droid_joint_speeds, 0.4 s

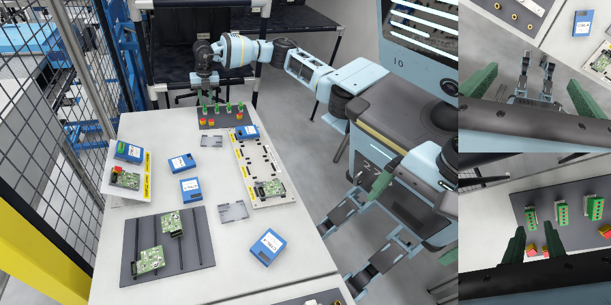R joints 104 98 -72 83 -88 93 -87, 343 -692 70, 0 1 -100, -95 30 0, 29. L joints 143 27 -69 111 123 -110 94, 354 92 297, 0 0 -100, 0 -100 0, 110. Torso joints 378. Base. Camera 699 112 624, -37 -61 -70, -87 49 3

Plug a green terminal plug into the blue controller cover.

[-0.02, -0.02, -0.02, -0.07, 0.01, -0.05, 0.04, 0.73, 0.00, 0.00, 0.00, 0.00, 0.00, 0.00, 0.00, 0.00, 0.000, 0.000, 0.000, 0.000]
